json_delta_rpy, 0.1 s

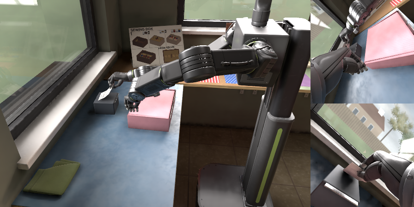R 738 -18 141, 61 6 -79, 78 8 61, 0, tips 13 34 103, 19 41 105, 3 42 103, -10 42 101, -23 41 91. L 549 192 147, 5 -7 -100, -50 86 -9, 0, tips 11 -56 95, 17 -34 102, 3 -39 102, -10 -42 102, -23 -44 91. Base. Camera 295 1093 753, 15 -84 -52, -98 -17 -1

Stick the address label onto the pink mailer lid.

{"right": {"position": {"x": 0.3, "y": 0.0, "z": 2.1}, "rotation": {"roll": 0.1, "pitch": -0.5, "yaw": 0.0}}}
